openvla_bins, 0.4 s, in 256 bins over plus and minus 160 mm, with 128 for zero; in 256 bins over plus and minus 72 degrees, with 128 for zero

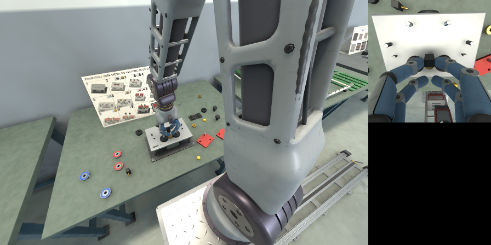R -71 37 587, 0 66 75, 91 -31 28, 15, tips 19 -15 147, 18 15 147, -18 11 145, -18 -10 145. Base. Head -24 48. Camera 593, 0 -67 -74

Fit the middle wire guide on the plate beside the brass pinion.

128 135 136 128 128 128 0 128 129 127 128 128 127 128 127 128 128 129 128 128 128 128 128 128
